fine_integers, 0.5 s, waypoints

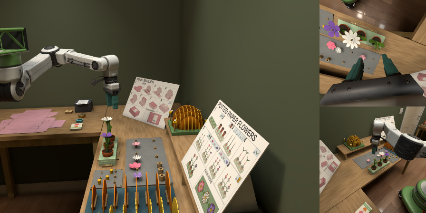R 697 -297 1019, 0 0 -100, 58 82 0, 54. Base. Camera -579 -1016 1445, 90 32 -29, 33 -94 -1
69655,-29691,101906,9471,29924,-64,5426,0,0,0

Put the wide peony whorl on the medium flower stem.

70097,-29269,99760,9466,29913,-36,5427,-14,-2,1
